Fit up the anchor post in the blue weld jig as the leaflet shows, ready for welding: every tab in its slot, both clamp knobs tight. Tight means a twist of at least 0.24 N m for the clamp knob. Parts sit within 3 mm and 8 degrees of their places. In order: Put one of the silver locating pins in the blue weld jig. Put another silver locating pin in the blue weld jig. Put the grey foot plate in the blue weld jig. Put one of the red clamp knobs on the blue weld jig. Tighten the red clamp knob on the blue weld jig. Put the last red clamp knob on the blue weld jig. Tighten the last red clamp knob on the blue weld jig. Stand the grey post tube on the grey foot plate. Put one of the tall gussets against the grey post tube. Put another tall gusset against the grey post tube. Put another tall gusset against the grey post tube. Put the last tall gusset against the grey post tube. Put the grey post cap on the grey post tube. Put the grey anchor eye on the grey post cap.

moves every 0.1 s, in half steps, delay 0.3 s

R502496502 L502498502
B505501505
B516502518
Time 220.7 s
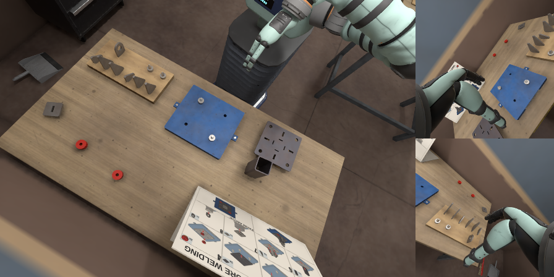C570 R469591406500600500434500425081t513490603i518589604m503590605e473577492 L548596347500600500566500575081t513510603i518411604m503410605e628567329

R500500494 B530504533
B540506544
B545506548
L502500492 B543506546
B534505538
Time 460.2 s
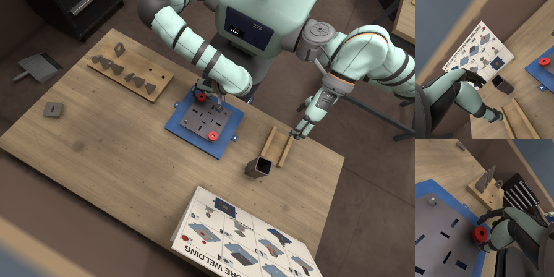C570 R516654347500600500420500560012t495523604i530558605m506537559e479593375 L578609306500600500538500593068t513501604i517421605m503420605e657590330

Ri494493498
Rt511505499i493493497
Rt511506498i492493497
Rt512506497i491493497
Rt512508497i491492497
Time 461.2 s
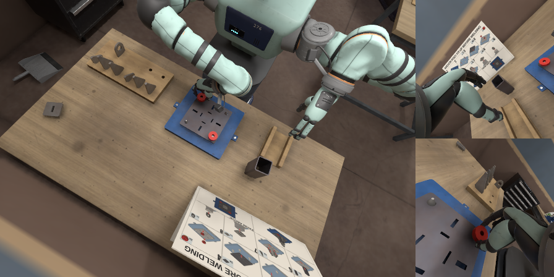C570 R516654347500600500420500560016t510521604i515561605m506537559e479593375 L578609306500600500538500593068t513501604i517421605m503420605e657590330

Rt500495500i500504500
Rt494497500i506503500
Rt486502500i514499500
Rt481507500i517494500
Rt485509500i513492500
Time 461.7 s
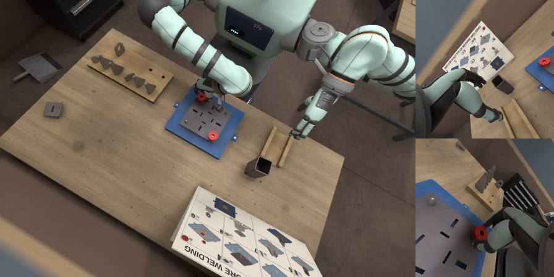C570 R516654347500600500420500560023t513516604i513565606m506537559e479593375 L578609306500600500538500593068t513501604i517421605m503420605e657590330

Rt494510499i505491499
Rt504511500i497489499
Rt509512499i494488498
Rt510507500i494491498
Ri494492498
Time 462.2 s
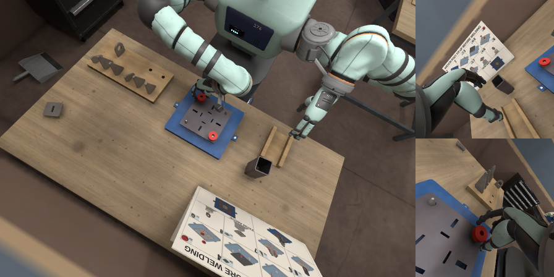C570 R516654347500600500420500560009t495525604i530557605m506537559e479593375 L578609306500600500538500593068t513501604i517421605m503420605e657590330

Rt510505499i493493497
Rt511506499i493493498
Rt512506498i492493497
Rt512507498i491493498
Rt512509497i491492497
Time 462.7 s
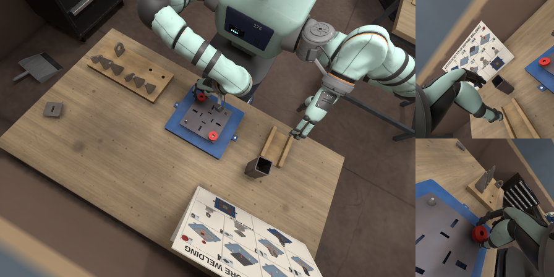C570 R516654347500600500420500560009t500525604i526557606m506537559e479593375 L578609306500600500538500593068t513501604i517421605m503420605e657590330

Rt512510497i493490498
Ri496489498
Rt505499500i497501500
Rt503496500i498503500
Rt502495500i499504500
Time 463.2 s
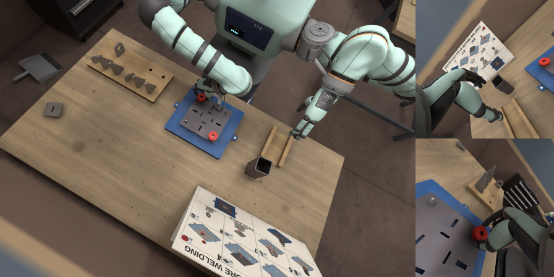C570 R516654347500600500420500560016t512521604i513561606m506537559e479593375 L578609306500600500538500593068t513501604i517421605m503420605e657590330

Rt497497500i503503500
Rt488500500i510500500
Rt482505500i516496500
Rt483508499i516492499
Rt491509499i509492499
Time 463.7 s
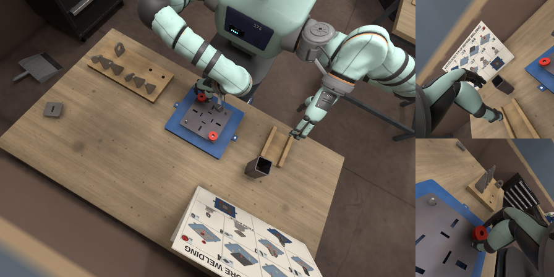C570 R516654347500600500420500560023t513516605i513565606m506537559e479593375 L578609306500600500538500593068t513501604i517421605m503420605e657590330

Rt500511500i500490499
Rt507512500i494489499
Rt509511499i494489498
Rt509507500i494492498
Rt510506500
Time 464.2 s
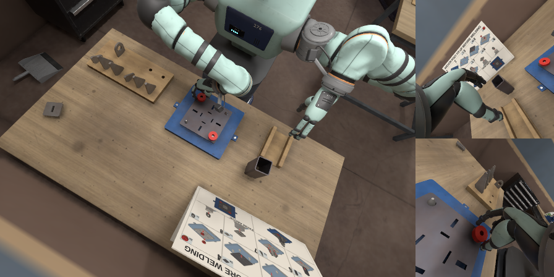C570 R516654347500600500420500560008t496526604i529555605m506537559e479593375 L578609306500600500538500593068t513501604i517421605m503420605e657590330

Rt511505499i493493498
Rt512506498i492493497
Rt513507497i491493497
Rt513508497i491492497
Rt512510497i492491498
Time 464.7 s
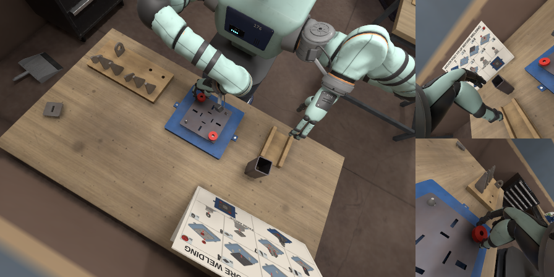C570 R516654347500600500420500560010t500525605i526557606m506537559e479593375 L578609306500600500538500593068t513501604i517421605m503420605e657590330

Rt511511497i494489498
Ri497489498
Rt503498500i497502500
Rt502495500i499505500
Rt499495500i501504500
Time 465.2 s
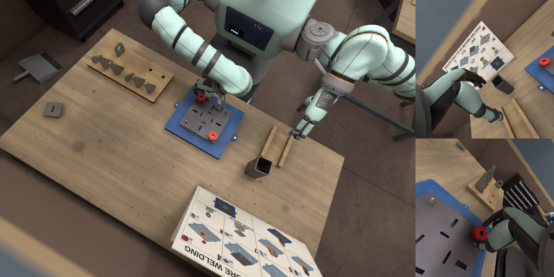C570 R516654347500600500420500560016t513521604i513561606m506537559e479593375 L578609306500600500538500593068t513501604i517421605m503420605e657590330

Rt492498500i507502500
Rt485503500i515497500
Rt482507500i517493500
Rt487509499i512492499
Rt496510499i503491499
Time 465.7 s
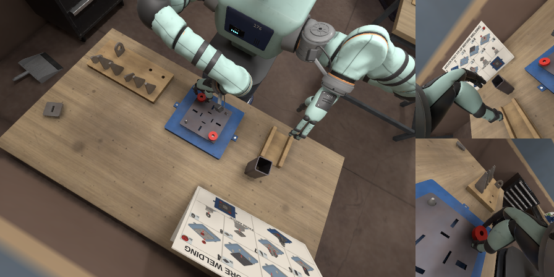C570 R516654347500600500420500560023t510516605i516566606m506537559e479593375 L578609306500600500538500593068t513501604i517421605m503420605e657590330

Rt505512499i496489498
Rt509512499i494488498
Rt509507500i494492498
Rt509506500
Rt510506499i493493498
